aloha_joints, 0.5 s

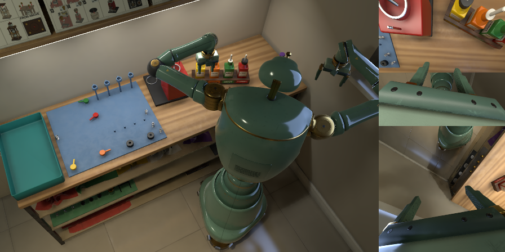R joints 125 57 -94 114 -112 127 -166, 396 -260 1186, 0 0 -100, 0 100 0, 110. L joints 90 82 -71 131 141 -125 -55, 337 354 1082, 1 0 -100, 54 -84 0, 60. Torso joints 353. Base. Camera -911 80 2451, 53 15 -83, 32 -95 4
[1.564, 1.438, -1.232, 2.282, 2.463, -2.176, -0.953, 0.55, 2.188, 0.993, -1.648, 1.997, -1.957, 2.215, -2.894, 1.00, 0.353, 0.000, 0.000, 0.000]

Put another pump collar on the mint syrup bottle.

[1.564, 1.484, -1.229, 2.293, 2.474, -2.170, -0.950, 0.55, 2.189, 0.993, -1.648, 1.998, -1.957, 2.215, -2.893, 1.00, 0.353, 0.000, 0.000, 0.000]
